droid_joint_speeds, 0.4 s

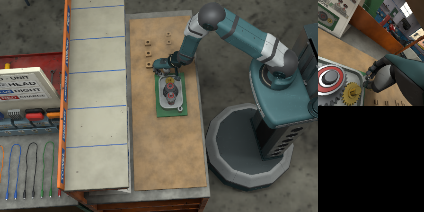R joints 31 54 117 -28 0, 497 -245 71, 0 0 -100, 86 -51 0, 17, tips 15 30 125, 23 62 126, 6 62 126. Torso joints 830. Camera 603 628 1827, -3 -37 -93, -98 19 -4

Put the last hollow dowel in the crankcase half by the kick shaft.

[0.03, -0.28, 0.19, 0.09, 0.01, 0.85, 0.000, 0.000, 0.000, 0.000, 0.000, 0.000, 0.000, 0.000, 0.000, 0.000]
